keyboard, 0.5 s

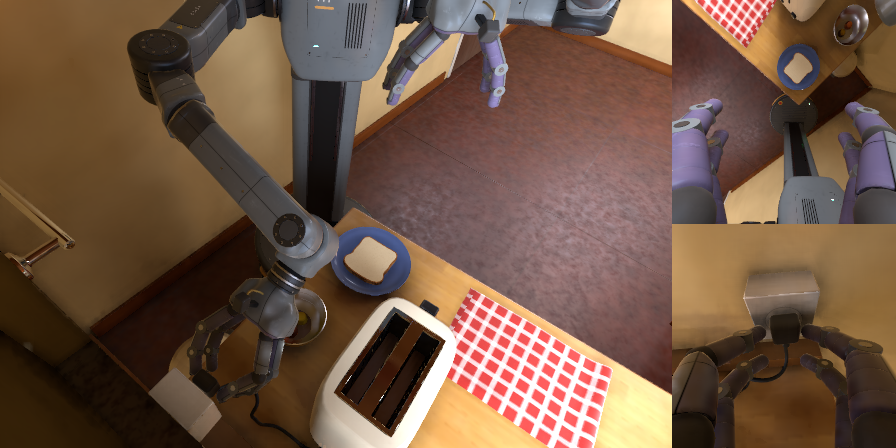R -137 665 203, -52 54 -66, -78 3 63, 44, tips 22 -31 175, 22 32 175, -22 31 176, -22 -31 176. L 210 369 597, 0 100 0, -100 0 -8, 151, tips 22 88 176, 22 -88 176, -22 -88 176, -22 88 176. Camera 820, 6 78 62, 100 -8 0

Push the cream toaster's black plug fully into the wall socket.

R> a3 w1 q4 j2 x13 thumb 0 7 0 index 0 -5 0 middle 0 -6 0 ring 0 7 0
